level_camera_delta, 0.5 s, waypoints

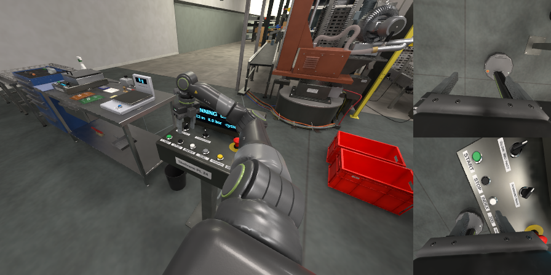R -93 378 573, -10 100 -3, 73 9 68, 61. L -383 254 -235, 0 100 0, 50 0 86, 110. Camera 617, 0 60 80, 100 0 0

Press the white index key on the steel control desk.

R497489493500498500549 L500500500500500500500
